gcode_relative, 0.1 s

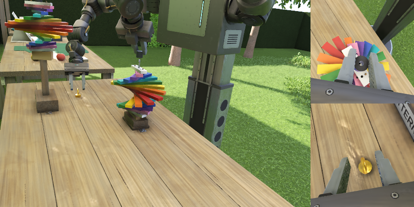R 459 -339 48, 26 62 -74, 92 -38 0, 42. L 398 38 286, -57 -36 -74, -53 85 0, 21. Base. Camera 952 721 427, -64 -68 -36, -74 66 9

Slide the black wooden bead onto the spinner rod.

T1 G91 G1 X-0.8 Y0.4 Z-5.3
T2 G91 G1 X0.0 Y-0.2 Z-3.6 A0.0 B0.0 C0.0 S0.0
